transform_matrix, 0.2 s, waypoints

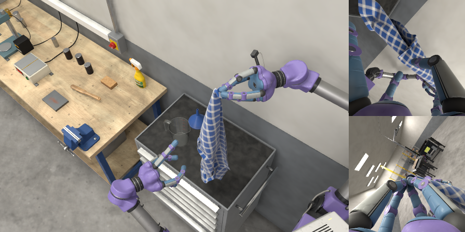R 517 -258 768, 61 79 3, -20 20 -96, 0, tips 0 -9 181, 13 2 182, 1 10 184, -12 -2 181. L 617 -85 410, -36 -92 -15, 93 -35 -9, 39, tips 0 30 179, 146 0 157, 0 -29 179, -144 0 159. Camera 166 390 1640, 40 -43 -81, -80 -60 -7
right matrix: 0.768 -0.203 0.608 0.517 -0.577 0.195 0.793 -0.258 -0.280 -0.960 0.033 0.768; gripper: 0.000; thumb: 0.000 -0.009 0.181; index: 0.013 0.002 0.182; middle: 0.001 0.010 0.184; ring: -0.012 -0.002 0.181
left matrix: -0.029 0.934 -0.357 0.617 0.172 -0.347 -0.922 -0.085 -0.985 -0.088 -0.150 0.410; gripper: 0.039; thumb: 0.000 0.030 0.179; index: 0.146 0.000 0.157; middle: 0.000 -0.029 0.179; ring: -0.144 0.000 0.159

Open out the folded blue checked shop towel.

right matrix: 0.728 -0.322 0.605 0.519 -0.535 0.285 0.795 -0.256 -0.428 -0.903 0.035 0.766; thumb: 0.000 0.009 0.171; index: -0.011 0.000 0.167; middle: 0.000 -0.016 0.169; ring: 0.010 0.000 0.167
left matrix: -0.009 0.942 -0.337 0.615 0.178 -0.330 -0.927 -0.086 -0.984 -0.068 -0.165 0.436; gripper: 0.040; middle: 0.000 -0.030 0.179; ring: -0.147 0.000 0.157
